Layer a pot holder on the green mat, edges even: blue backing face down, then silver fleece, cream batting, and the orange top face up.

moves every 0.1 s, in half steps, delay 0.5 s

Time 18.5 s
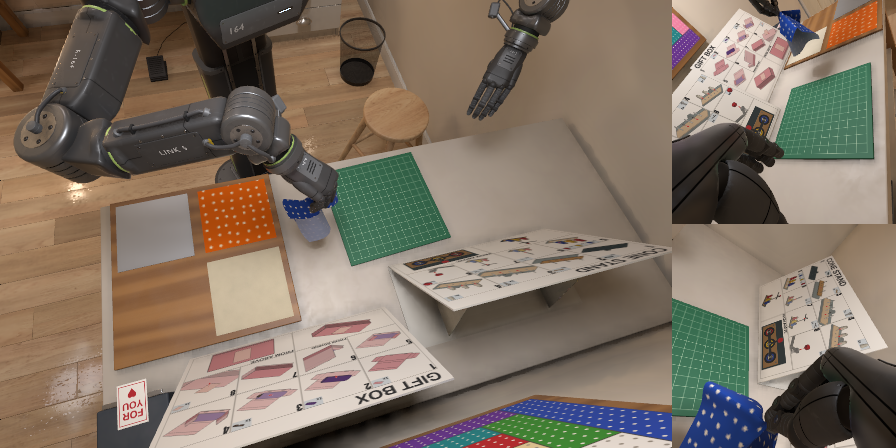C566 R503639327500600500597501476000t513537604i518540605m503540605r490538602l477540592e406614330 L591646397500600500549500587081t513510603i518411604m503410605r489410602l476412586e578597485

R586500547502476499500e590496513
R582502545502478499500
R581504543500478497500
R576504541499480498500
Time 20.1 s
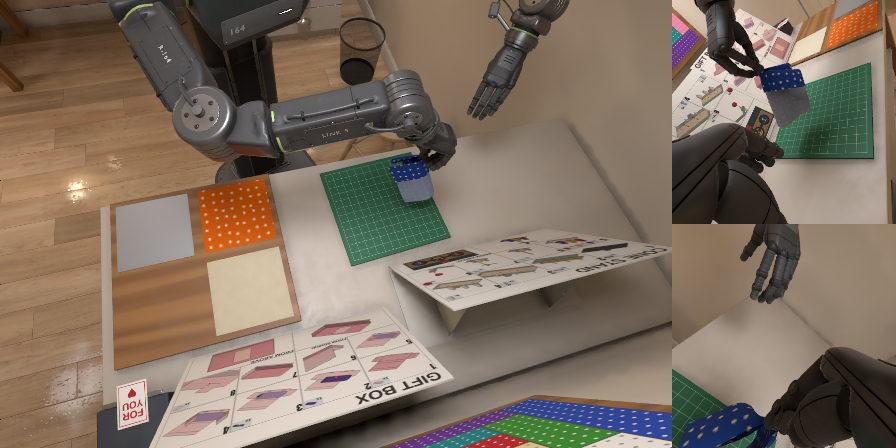C566 R555642353500600500597500523000t512540603i517535603m503540605r490538602l477540592e459612340 L591646397500600500549500587081t513510603i518411604m503410605r489410602l476412586e578598485

R523500513499496498500e527482524
hold
R502498503
hold
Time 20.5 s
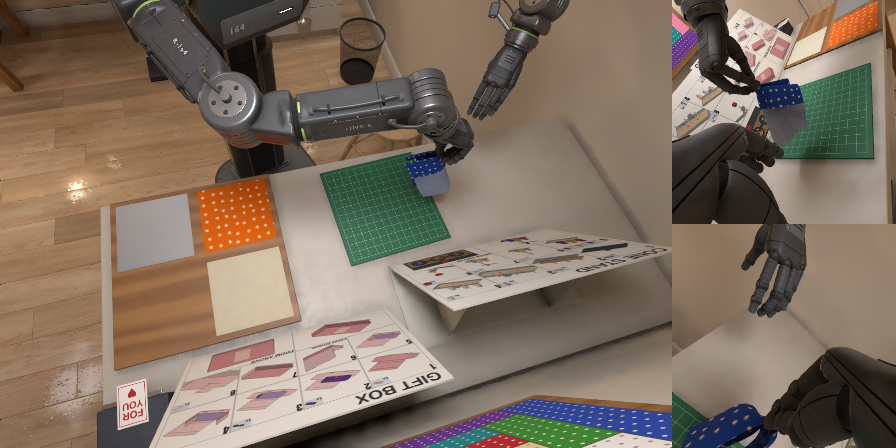C566 R564643357499600500596500529000t512540603i517535603m503540605r490538602l477540592e468610347 L591646397500600500549500587081t513510603i518411604m503410605r489410602l476412586e578597485

hold
hold
hold
hold
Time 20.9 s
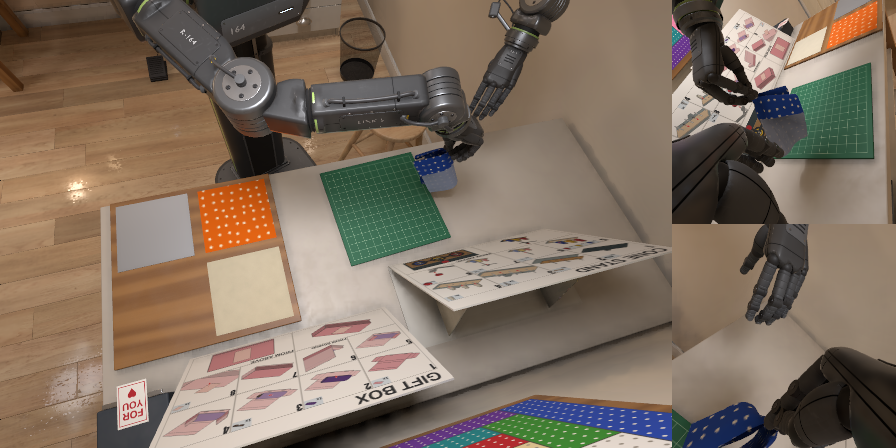C566 R568644359500600500595500532000t512540603i517535603m503540605r490538602l477540592e472607351 L591646397499600500549500587081t513510603i518411604m503410605r489410602l476412586e578597485

R494498499
R493498498
hold
hold
